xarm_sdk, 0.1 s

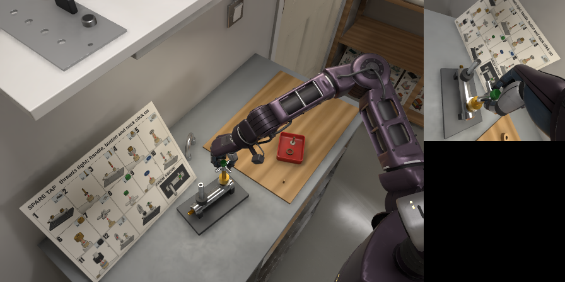R 503 -56 170, -4 -2 -100, 84 54 -4, 8, tips 13 24 104, 13 52 106, 5 38 53, -8 36 47, -18 35 43. Base. Camera 193 365 965, 39 -47 -79, -78 -63 -1
arm.set_servo_cartesian([503.4, -55.7, 170.0, -177.7, -0.3, 122.4])
arm.set_gripper_position(86)
arm.move_thumb(12.9, 24.4, 104.2)
arm.move_index(13.5, 52.5, 105.5)
arm.move_middle(5.4, 37.8, 53.1)
arm.move_ring(-8.4, 35.7, 47.3)
arm.move_little(-18.3, 34.5, 43.4)
base.move(0.0, 0.0, 0.0)

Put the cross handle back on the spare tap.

arm.set_servo_cartesian([500.4, -57.3, 159.9, -179.8, -0.4, 122.5])
arm.set_gripper_position(0)
arm.move_thumb(13.8, 35.0, 101.3)
arm.move_index(14.5, 42.1, 102.4)
arm.move_middle(5.4, 37.9, 53.0)
arm.move_ring(-8.5, 35.7, 47.5)
arm.move_little(-17.8, 34.5, 43.7)
base.move(0.0, -0.1, 0.0)
